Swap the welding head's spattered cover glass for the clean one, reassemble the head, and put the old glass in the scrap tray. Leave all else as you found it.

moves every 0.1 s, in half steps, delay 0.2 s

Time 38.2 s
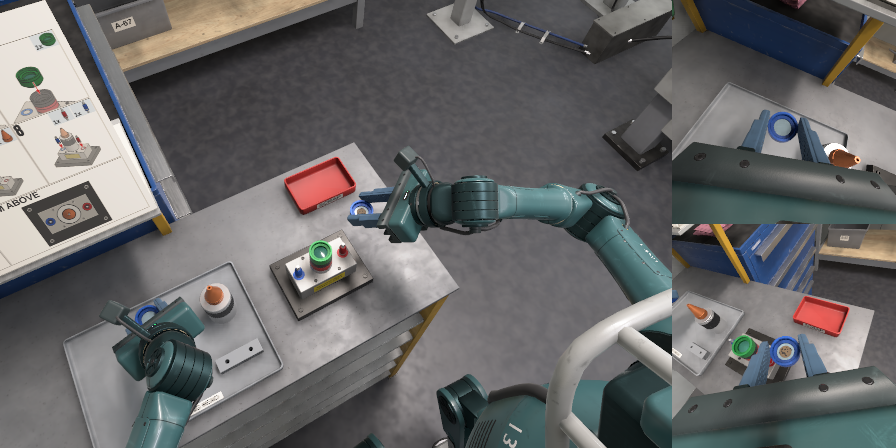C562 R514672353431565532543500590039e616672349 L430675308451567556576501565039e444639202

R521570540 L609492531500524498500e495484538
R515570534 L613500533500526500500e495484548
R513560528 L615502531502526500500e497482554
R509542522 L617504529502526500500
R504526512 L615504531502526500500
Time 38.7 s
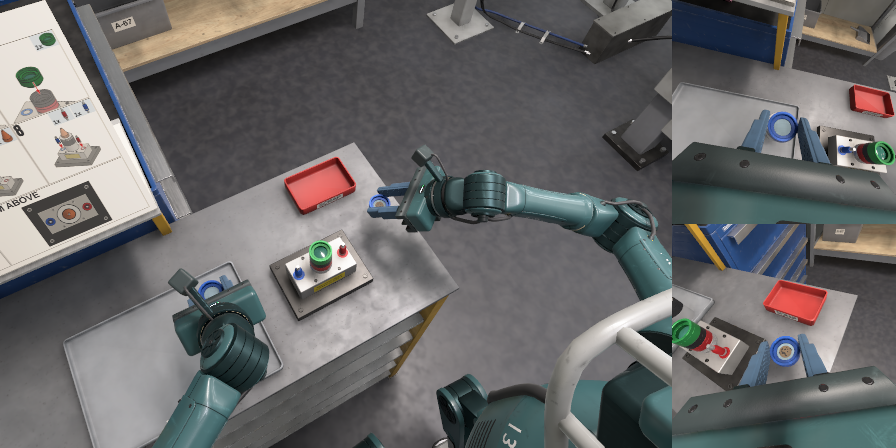C562 R523690366431565532543500590039e632679345 L460669316468568566590501543039e443632214

R502512506 L611504529502524500500
L605502528502522500500e510480574
L589504524502516500500e514482572
L568504518502510500500e513488560
L544504511e509492540
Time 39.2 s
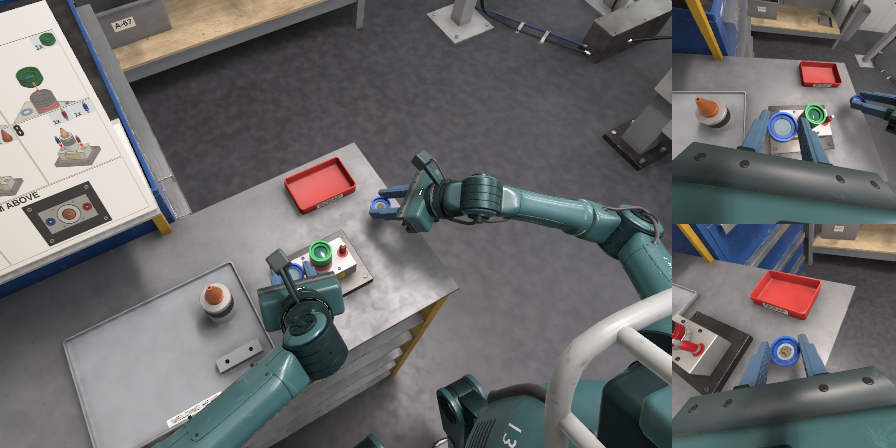C562 R524695368431565533543500590039e633680344 L488670323482567572597501524039e444629230

L524502505
L510500502
L504500500
hold
hold
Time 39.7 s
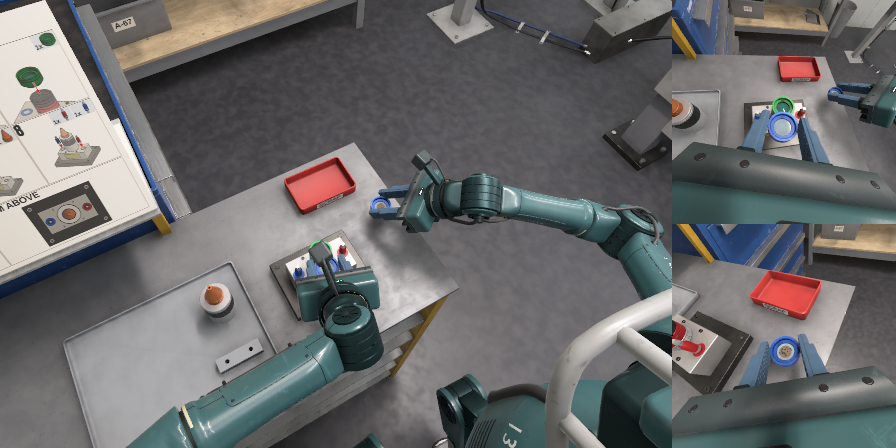C562 R524695368431565532543500590039e633680344 L499670325485566574598501519039e447627241

hold
L496500506
L494502516
L495502528
L491502536
L491506536
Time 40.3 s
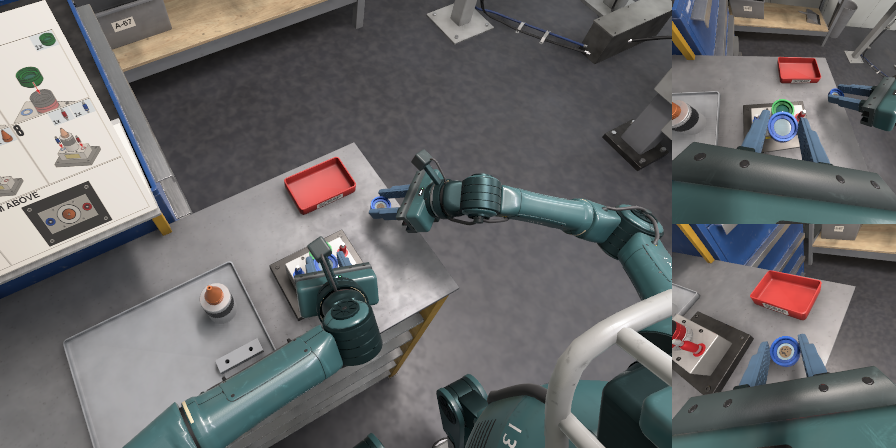C562 R524695368431565532543500590039e633680344 L499671328485566574598500520039e447627241

L491512532
L495516524
L498516512
L498516504
L500514500
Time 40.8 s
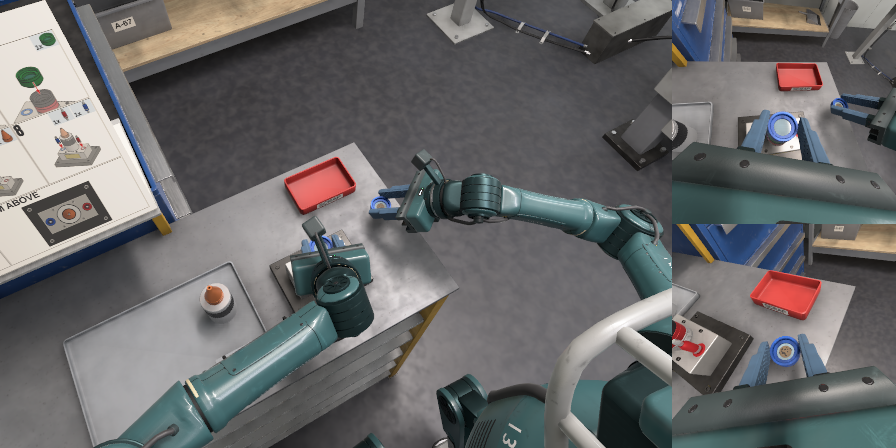C562 R524695368431565532543500590039e633680344 L497674336485566574598500520039e448630247

L500508500e500498500
L500504500
L500504500
hold
hold
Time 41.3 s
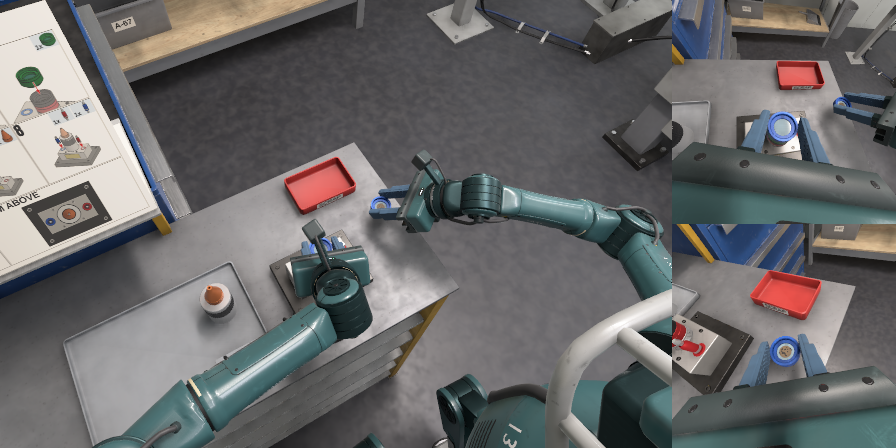C562 R524695368431565532543500590039e633680344 L497676336485566574598500520039e448630247

hold
hold
L500500500500500500500
hold
hold
hold
L500500500500500500525
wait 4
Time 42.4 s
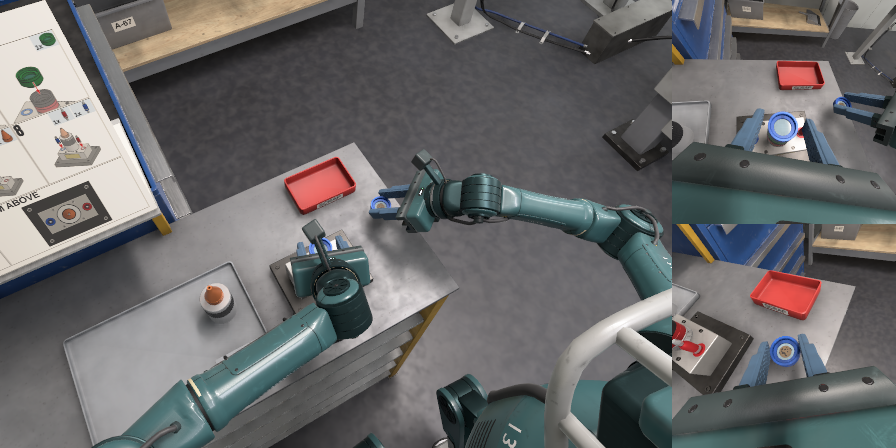C562 R524695368431565532543500590039e633680344 L497676336485566574598500520059e448630247

hold
L500498500
L500492498
L500480494500500498500
L498468488498494492500
L488462486496484482500
L472466487491468466500
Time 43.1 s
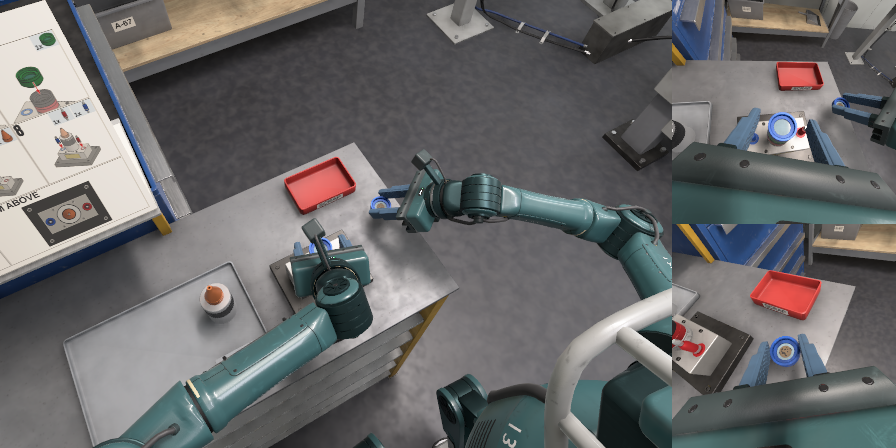C562 R524695368431565532543500590039e633680344 L497674336486566574598500520064e448629246

L456478485487450450500e493492474
L442490485485432438500e496498480
L436498483480418434500e494506484
L434506480478412434500e496506488
L433508476479408440500e496504488
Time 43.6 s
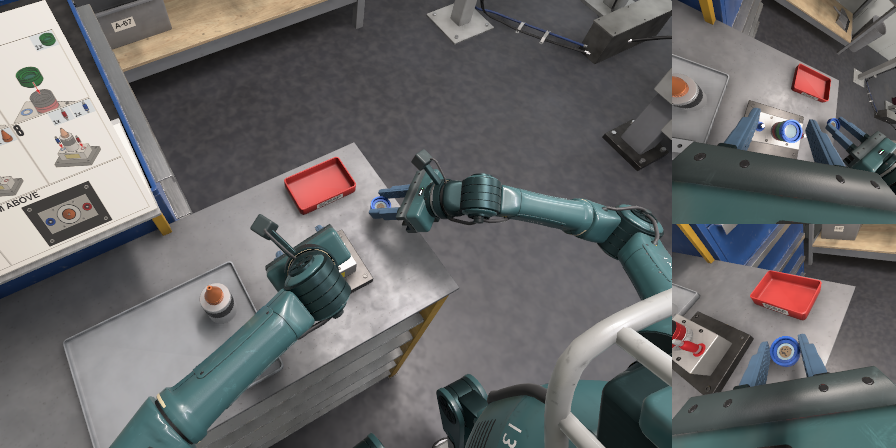C562 R524695368431565532543500590039e633680344 L488666332487578561578469555064e447627240

L433508472477406449500e498502494
L435510471475402455500e500498500
L435510471473400461500
L437508471471400469500
L439512471471400475500
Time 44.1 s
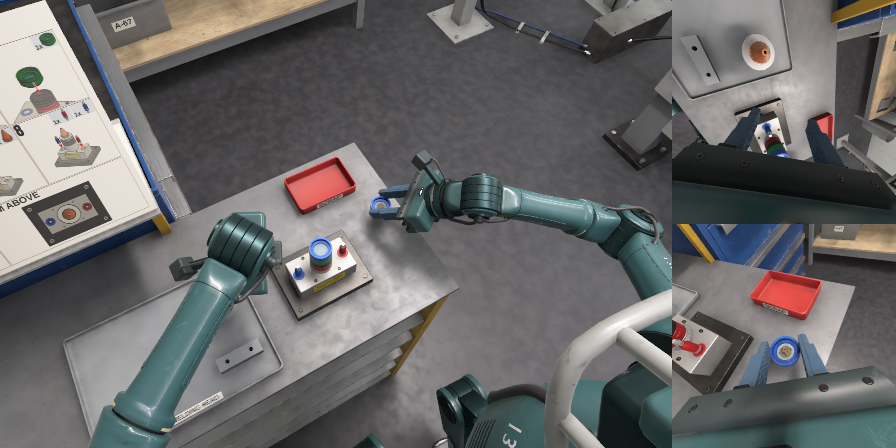C562 R524695368431565532543500590039e633680344 L470668325494594532485467593064e446628238

L445514475474410483500
L460520481478432489500
L474524487486454494500
L486522492492476498500
L494514498
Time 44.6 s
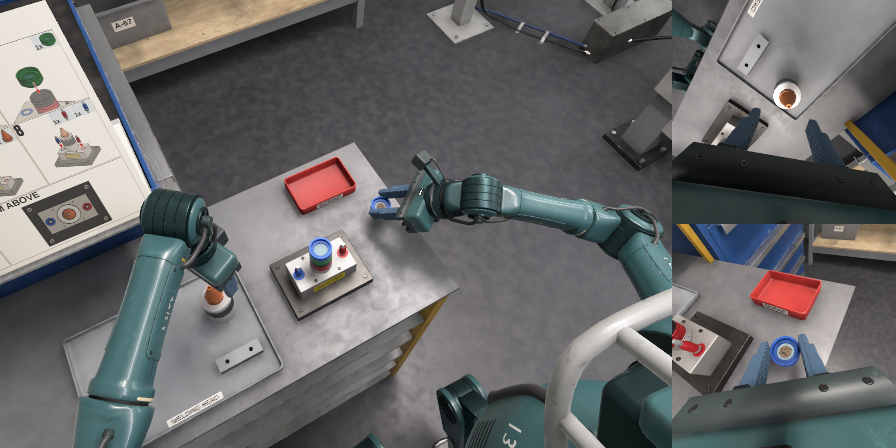C562 R524695368431565533543500590039e633680344 L455672319501600504414499552064e447628242

hold
hold
hold
L502508500500500500512
L502518500
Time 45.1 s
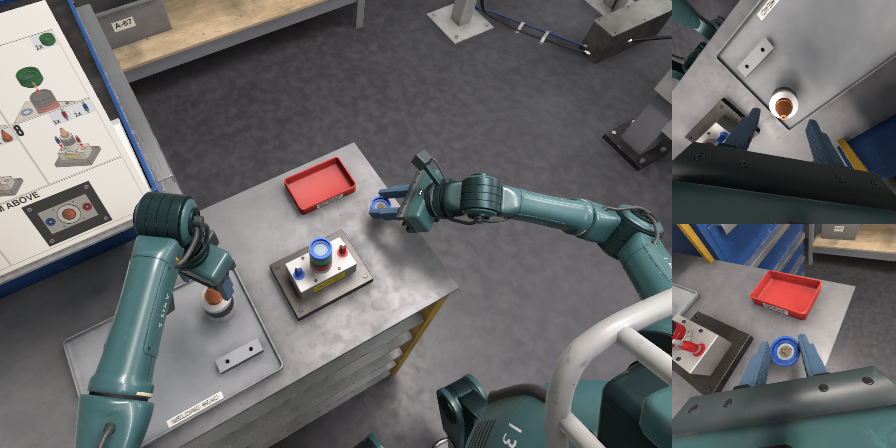C562 R524695368431565532543500590039e633680344 L453675318502600500409502542064e447629243

L500534500
L500548500
L500556500e498512496
L500558498e498512498
L500546500e496520496
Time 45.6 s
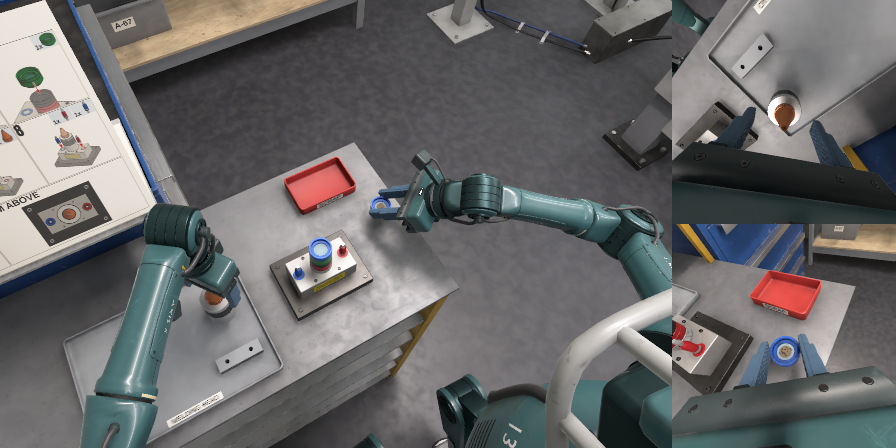C562 R524695368431565532543500590039e633680344 L453684318502600500409502542076e447632243

L500536500e498514500
L500524500e500506500
L502514500e500506500
Le498506496
hold
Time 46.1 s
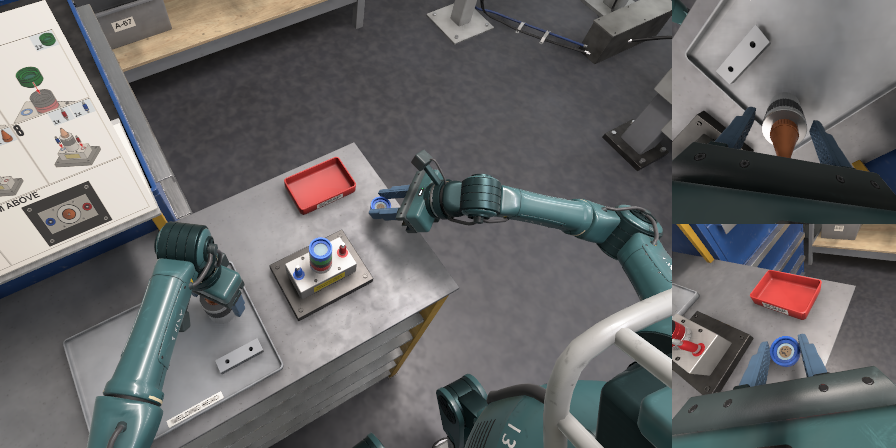C562 R524695368431565532543500590039e633681344 L453694318502600500409502542076e446635243

hold
hold
hold
hold
L498498500500500502460
L498496498500500502460
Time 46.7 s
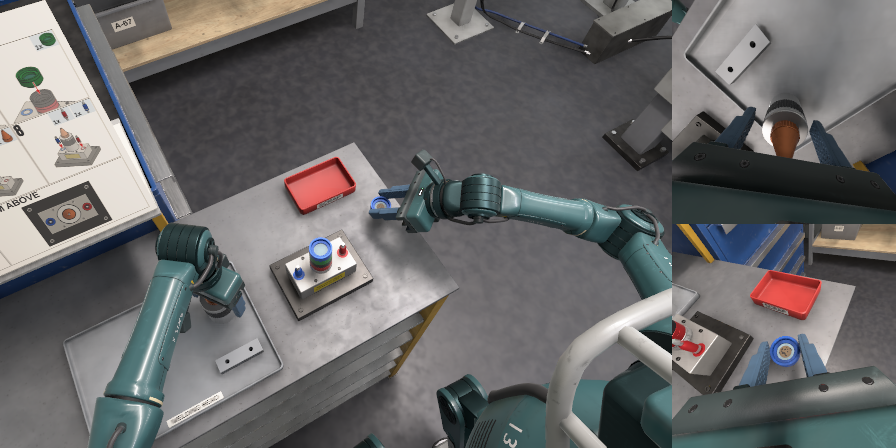C562 R524695368431565532543500590039e633680344 L453695318502600500409502542076e446636242

L500496498500500500460
L500498500500500500460
L500500500500500500460
L500500500500500500490
L500494500500500500490
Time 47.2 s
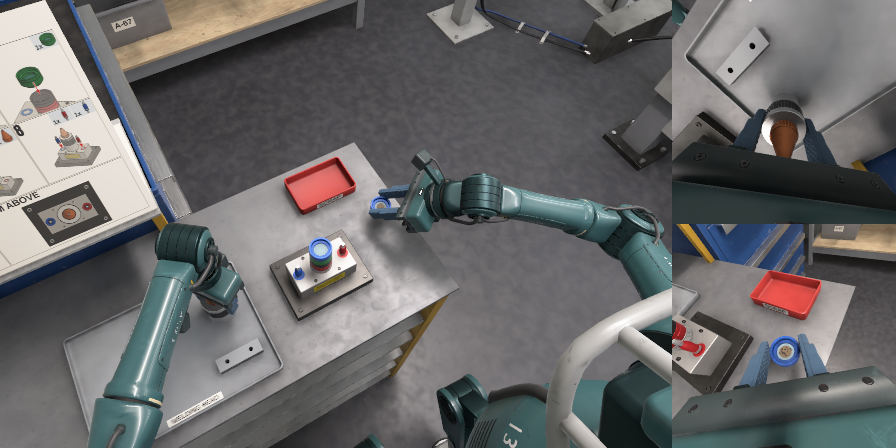C562 R524695368431565532543500590039e633680344 L453694318501600500409501542051e446636242

L500482500500502500490
L500458502
L502436502500506500500
L508418504500510500500
L518406508500512500500
L536404515500514500500
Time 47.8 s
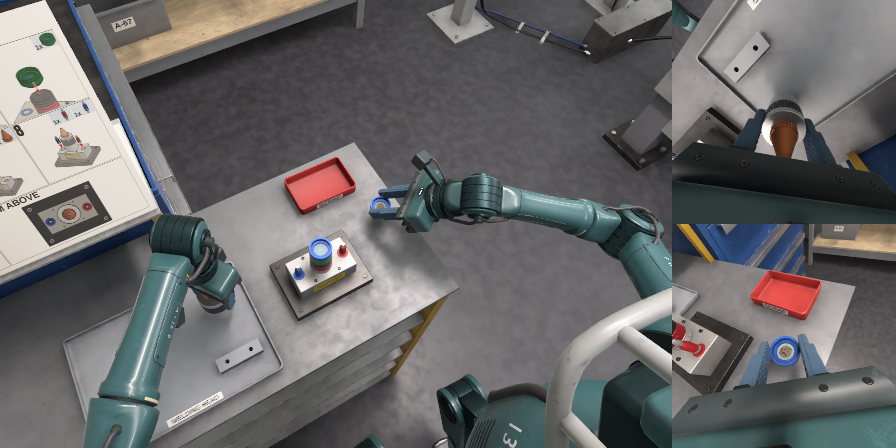C562 R524695368431565532543500590039e633680344 L453686318501600500410501544051e446633242

L557412523500516500500
L575426528500516500500e527460537
L587440534500516500500e533460545
L595456538500516500500e537466551
L599472538502516500500e541462549
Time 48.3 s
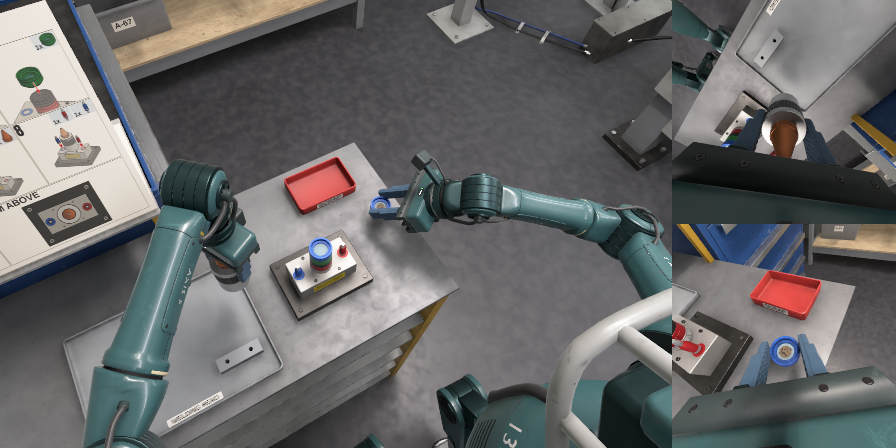C562 R524695368431565532543500590039e633680344 L465662322501600500418501557051e451623249

L595494536502516500500e541470545
L587508534502514500500
L569518526500508500500
L546520517500504500500
L524518509
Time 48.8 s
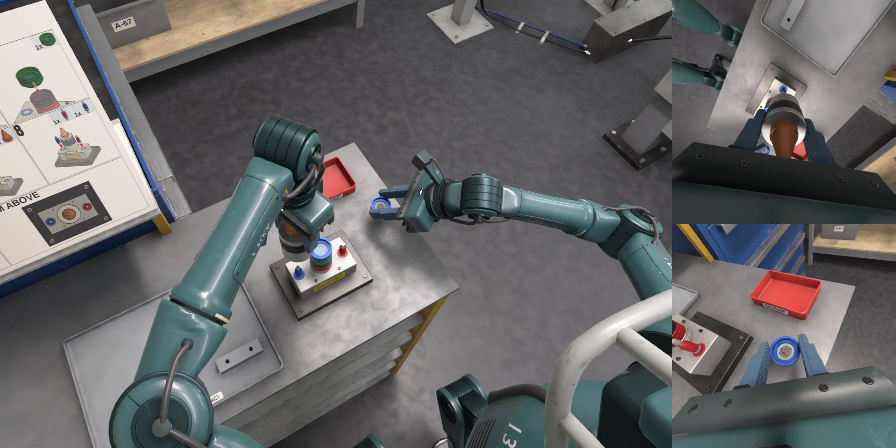C562 R524695368431565532543500590039e633680344 L493658332501600501427500569051e463615264

L510514504
hold
L500500500500502500500
hold
hold
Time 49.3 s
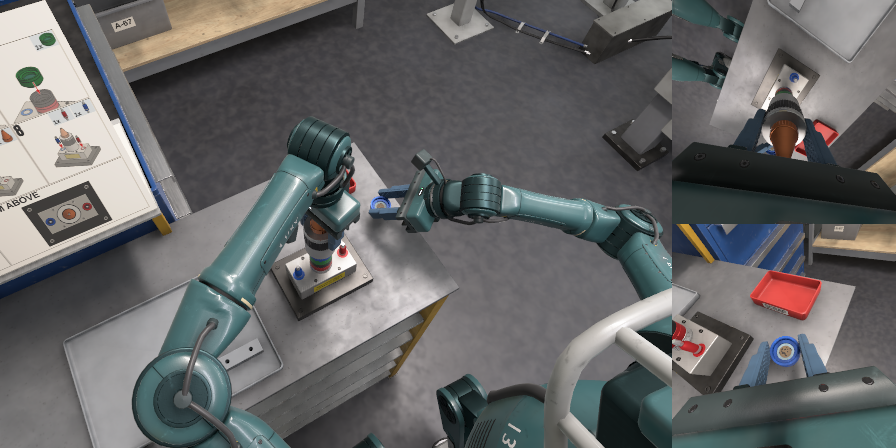C562 R524695368431565532543500590039e633680344 L498662334501600501428500569051e464616267

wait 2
L500502498
L500506498
L500508500
L500508500
L502508500
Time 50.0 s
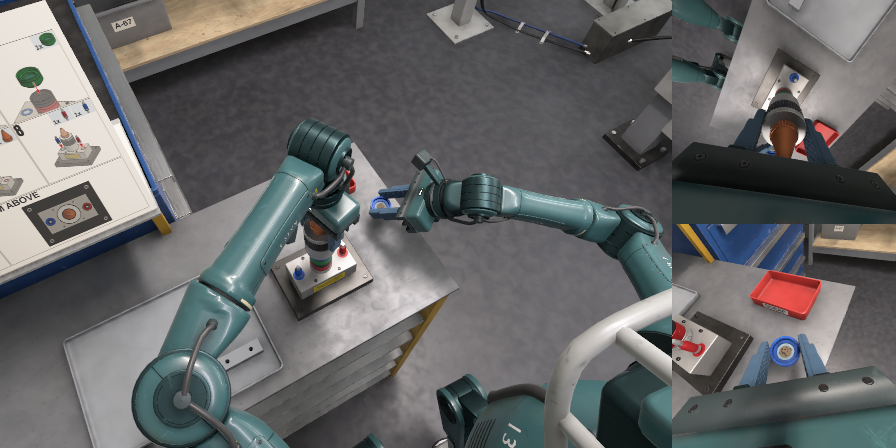C562 R524695368431565532543500590039e633680344 L498663334501600501429500570051e464617266

L500508500
L500508500
L500506500
L500502500
hold
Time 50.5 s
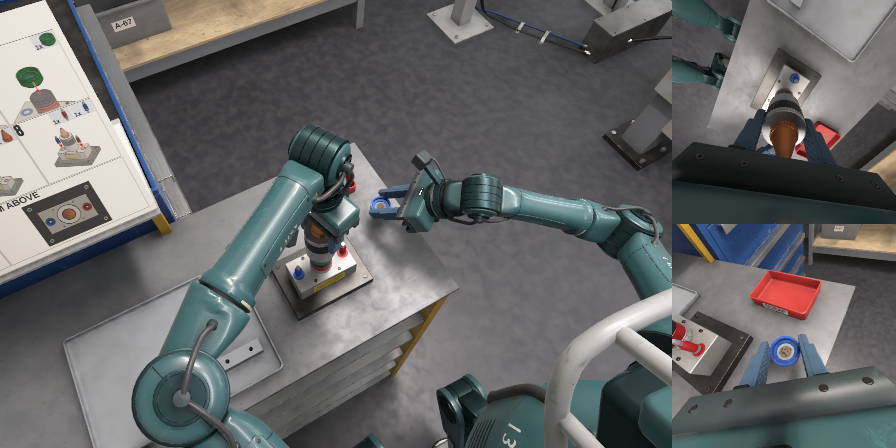C562 R524695368431565532543500590039e633680344 L498665334501600501429500570051e464618267

hold
L500504500
L500512500
L500522500
L500530500
L500538500
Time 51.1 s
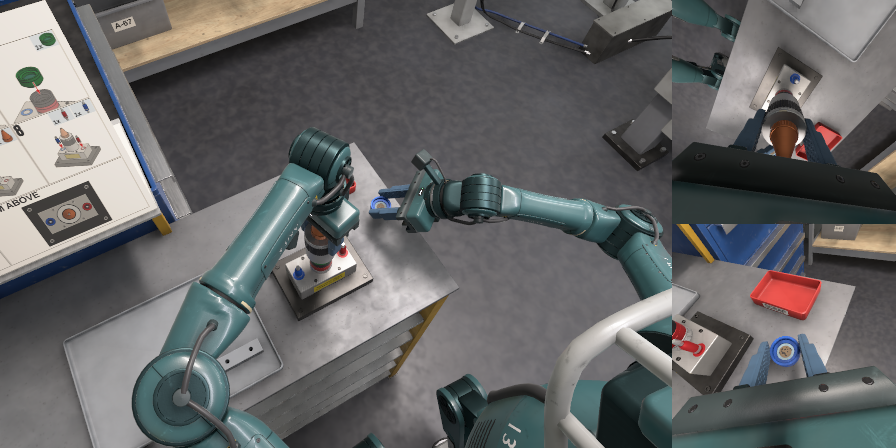C562 R524695368431565532543500590039e633680344 L498667334501600501429500570051e463619267

L498540500
L500534500
L500526500
L500516500
L500506500500508500500
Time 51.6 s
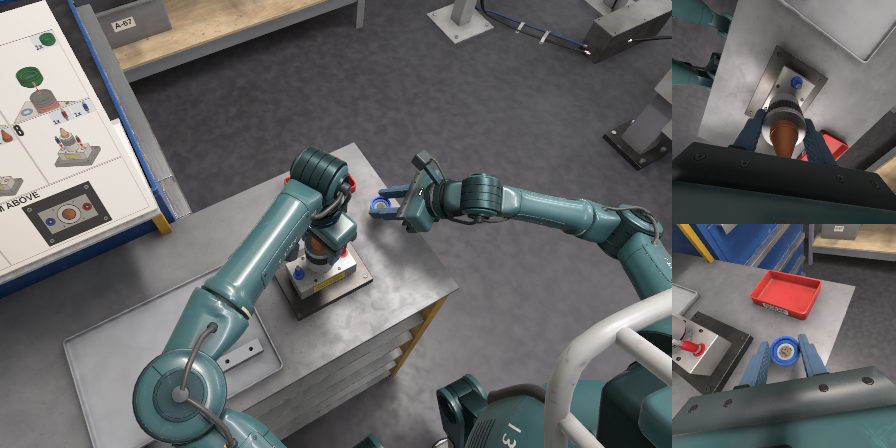C562 R524695368431565532543500590039e633680344 L498677334501600500429501570051e462623267

L500502500502550500500
L500502500500594500500
L500502500500612500500
L500502500500616500500
L500502500500618500500
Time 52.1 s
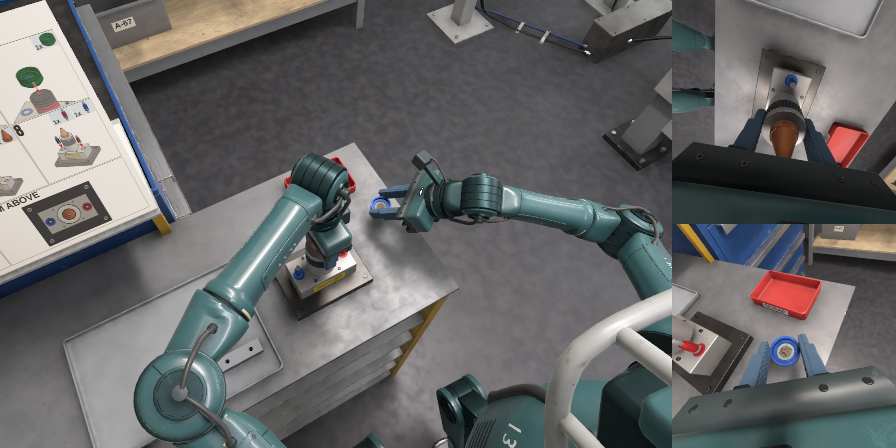C562 R524695368431565532543500590039e633680344 L498679334501600500459500591051e461625268

L500502500500618500500
L500502500500616500500
L500502500500616500500
L500502500500618500500e498502498
L500502500500618500500
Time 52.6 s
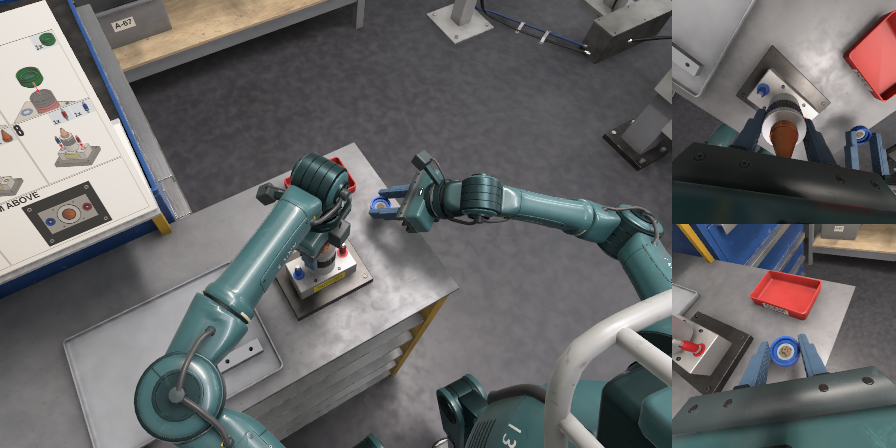C562 R524695368431565532543500590039e633680344 L498679334501600501563499578051e461629268

L500502500500618500500
L500502500500618500500
L500502500500616500500
L500502500500616502500
L500502500500618502500
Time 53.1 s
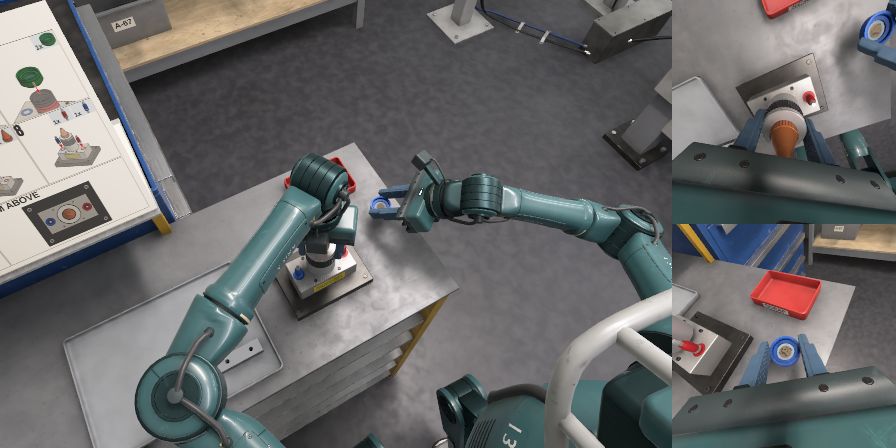C562 R524695368431565532543500590039e633680344 L498679334501600501597499477051e460631268

L500502500500618502500
L500502500500618502500
L500502500500618502500
L500502500500616502500
L502502500500616502500
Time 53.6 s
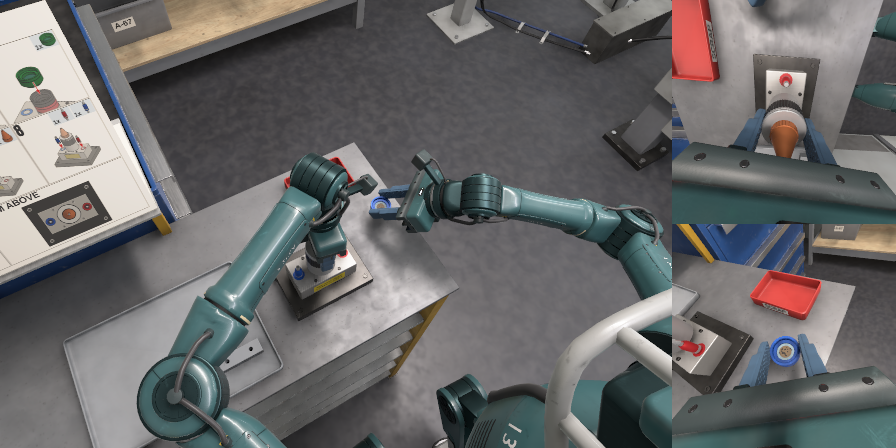C562 R524695368431565532543500590039e633680344 L498679334501600501523500403051e460633269

L502504500500618502500
L502504500500618500500
L502504500500618500500
L502504500500618500500
L502504500500618500500
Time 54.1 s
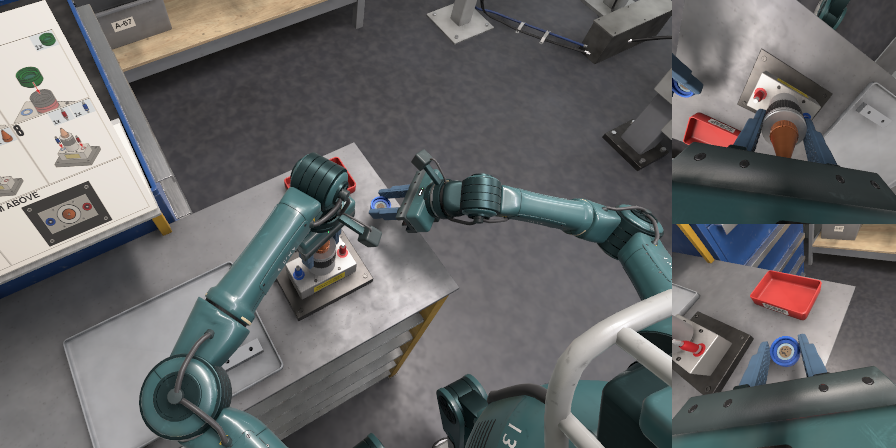C562 R524695368431565532543500590039e633680344 L498679334501600501423501436051e460636269

L502504500500610500500e500498500
L500502500500568500500
L500502500500524500500
hold
hold
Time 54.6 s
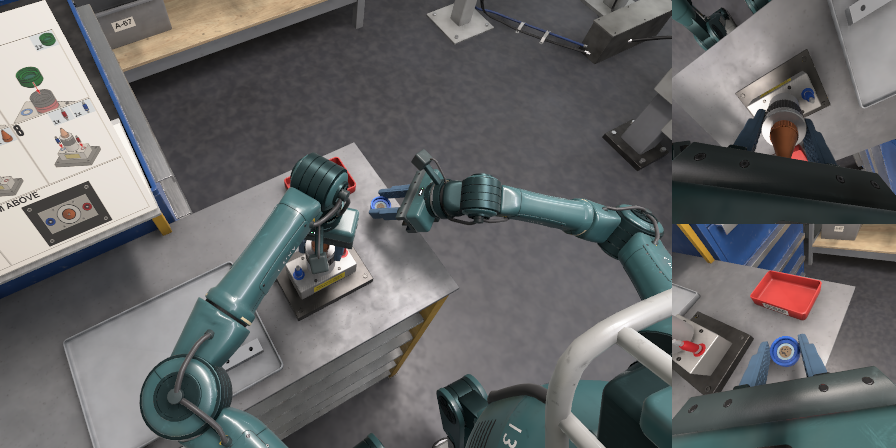C562 R524695368431565532543500590039e633680344 L498679334501600501404501528051e460636269

L500498500
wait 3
L500500500500486500510
L500504500500466500500
L500504500500432500500
L500502500500402500500
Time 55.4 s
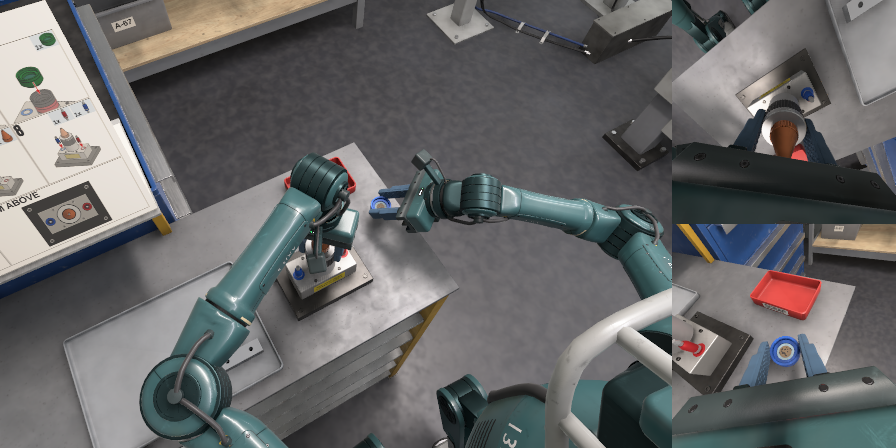C562 R524695368431565532543500590039e633680344 L498679334501600501403501524051e460636269

L500500500500388500500
L500500500500384500500
L500500500500384500500
L500500500500384500500
L500500500500384500500e500490498
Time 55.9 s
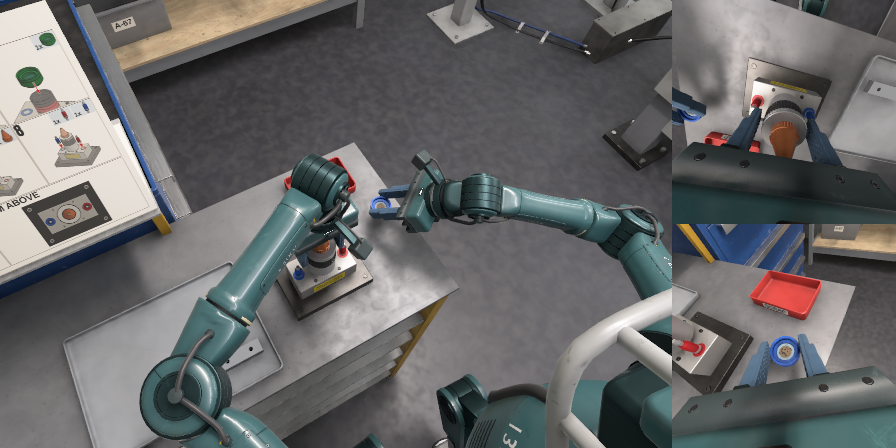C562 R524695368431565532543500590039e633680344 L498680334501600501427501432061e460635269

L500500500502384500500
L500500500502384500500
L500500500500384500500
L500500500500384500500
L500500500500384500500e502488500
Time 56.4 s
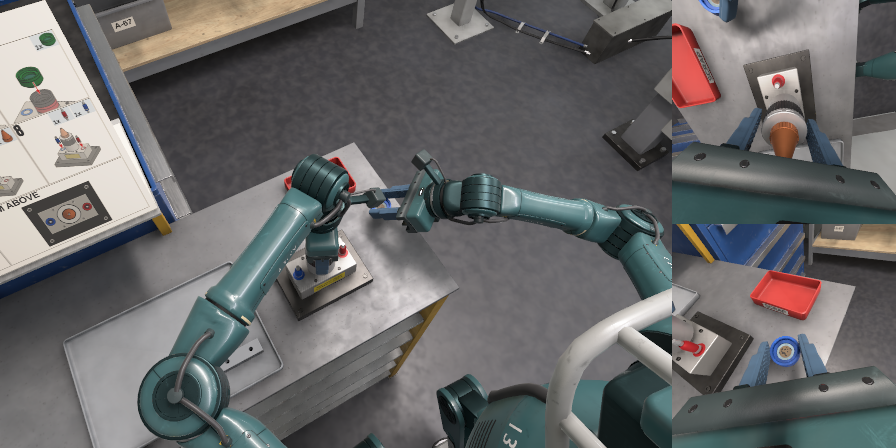C562 R524695368431565532543500590039e633680344 L498680334501600501517501402061e460634269

L500500500500384500500
L500498500502384500500
L500500500502384500500
L500500500500384500500
L500500500500384500500e502486498
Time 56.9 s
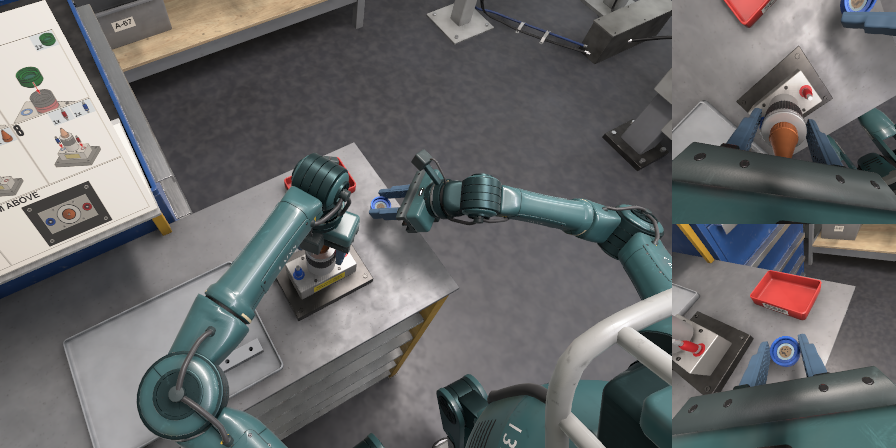C562 R524695368431565532543500590039e633680344 L498680334501600501596499471061e460632268

L500500500502384500500
L500498500502384500500
L500500500500392500500
L500500500500432500500
hold
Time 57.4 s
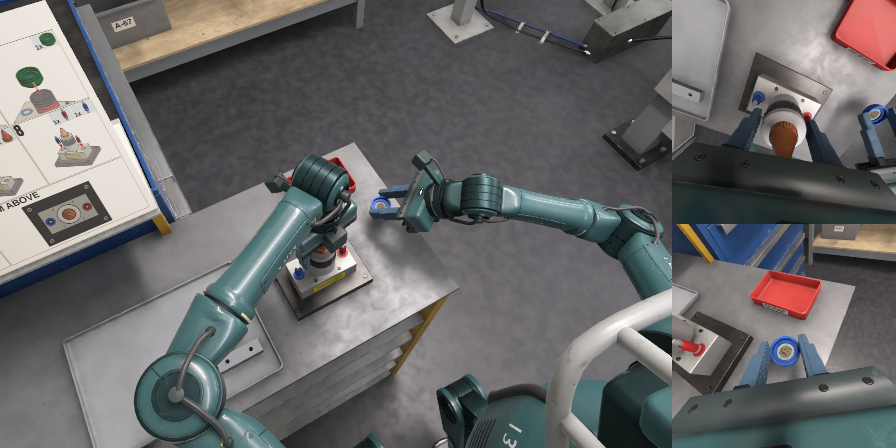C562 R524695368431565532543500590039e633680344 L498680334501600501569499573061e461629268

hold
L500500500500500498500
hold
L500500500500502500460
L500500500500514500460
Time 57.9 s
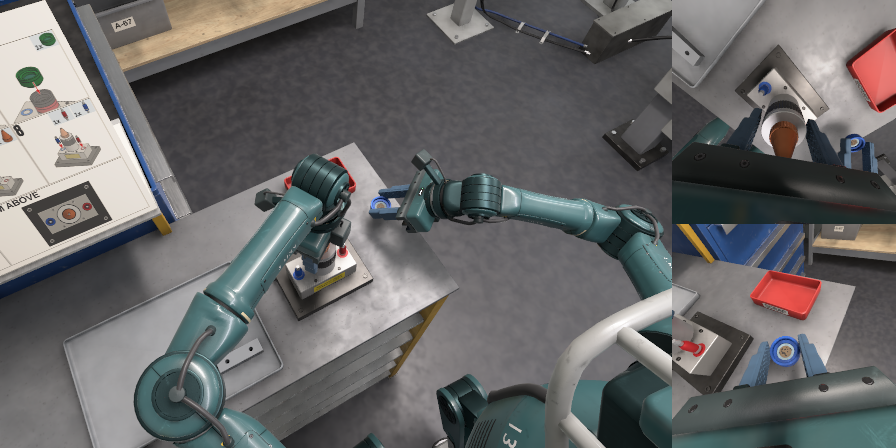C562 R524695368431565532543500590039e633680344 L498680334501600501544499590061e461628268

L500500500500532500460
L500500500500568500460
L500500500500600500490
L500500500500614500490
L500500500500618502490
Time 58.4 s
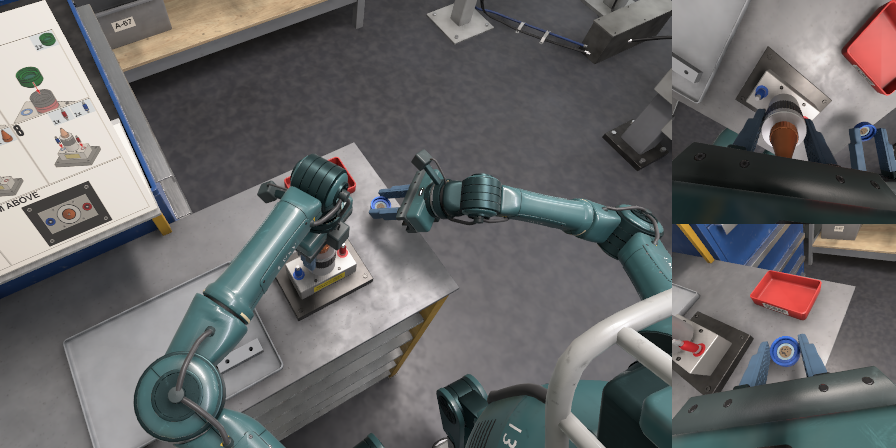C562 R524695368431565532543500590039e633680344 L498680334501600501567499574051e461629268

L500500500500618502500
L500500500500618502500
L500500500500618502500
L500500500500618502500e500500500
L500500500500618502500
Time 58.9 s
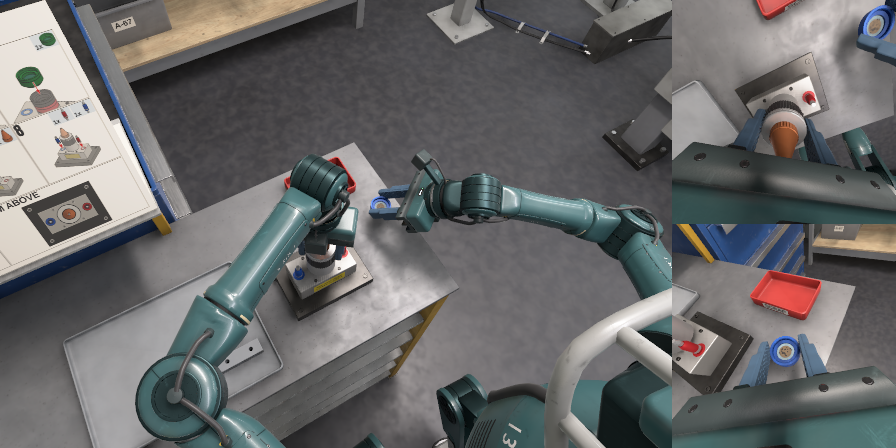C562 R524695368431565532543500590039e633680344 L498680334502600501596499474051e460632268

L500500500500618502500
L500500500500618502500
L500500500500616502500
L500500500500616502500
L500500500500618500500
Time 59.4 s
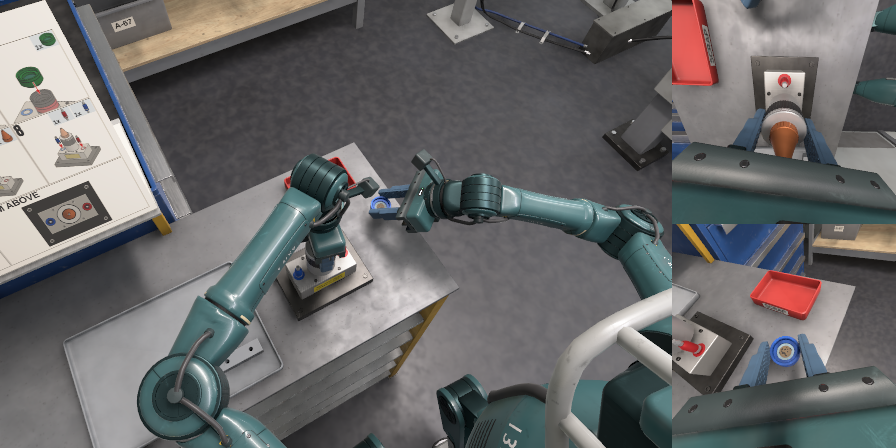C562 R524695368431565532543500590039e633680344 L498680334501600500518500402051e460634269

L500500500500618500500
L500500500500618500500
L500500500500618500500
L500500500500618500500
L500500500500618500500
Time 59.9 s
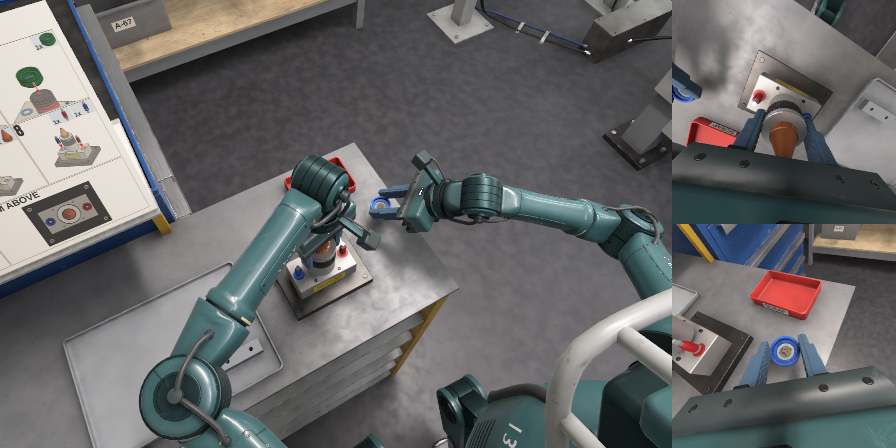C562 R524695368431565532543500590039e633680344 L498680334501600501420501440051e460636269

L500500500500610500500
L500500500500568500500
hold
hold
hold
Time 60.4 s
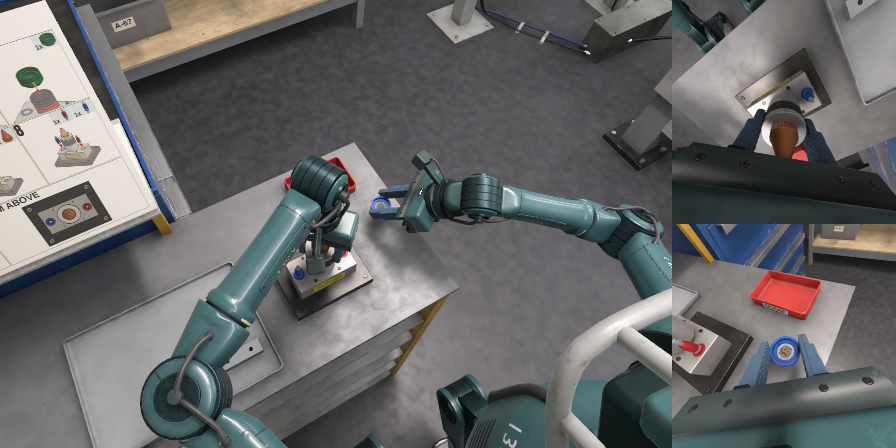C562 R524695368431565532543500590039e633680344 L498680334501600501405501532051e460637269

L500500500500488500510
L500500500500468500500
L500500500500432500500e502490502
L502500500500400500500
L500500500500386500500
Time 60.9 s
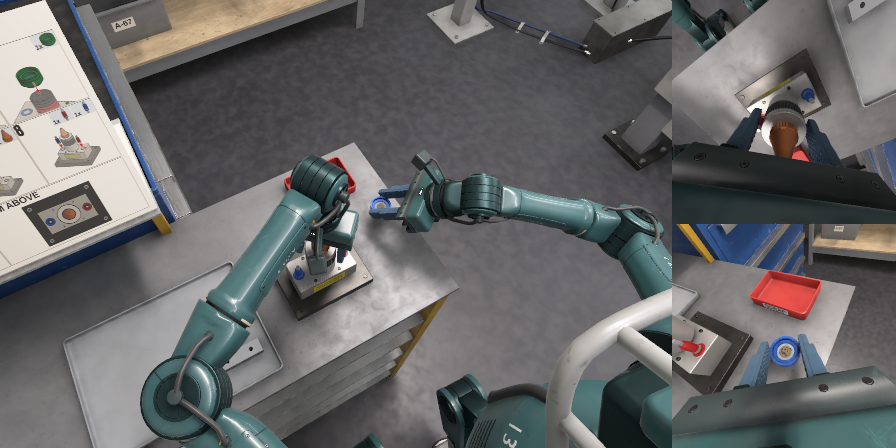C562 R524695368431565532543500590039e633680344 L498680334501600501402501522061e460637269

L500502500500382500500
L500500500500382500500
L500500500500382500500
L500500500500382500500e500490498
L500500500502384500500
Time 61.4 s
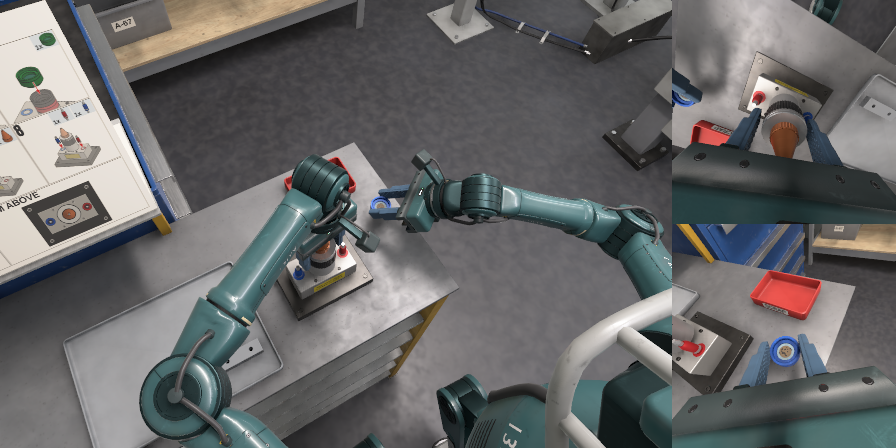C562 R524695368431565532543500590039e633680344 L498680334501600501432501427061e460635269

L500498500502384500500
L500500500500382500500
L500500500500382500500
L500500500500384500500
L498500500502384500500e500486496
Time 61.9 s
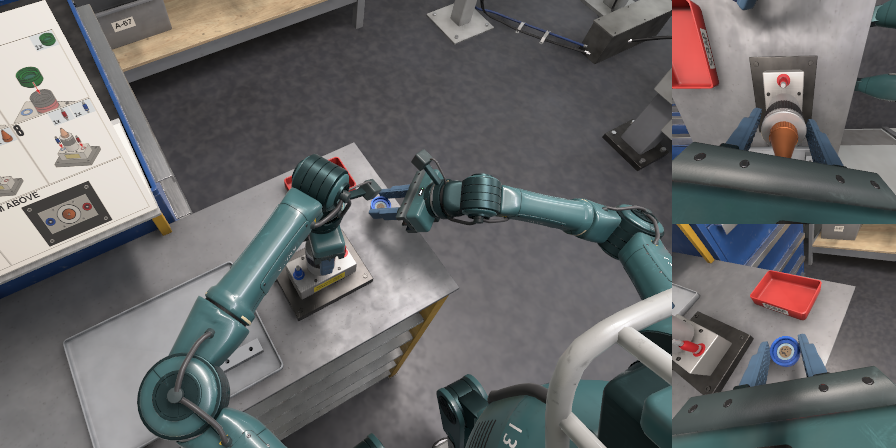C562 R524695368431565532543500590039e633680344 L498680334501600501536500407061e460634269

L500500500502382500500
L500500500502382498500
L500500500500384498500
L500500500500384500500
L500500500500382500500
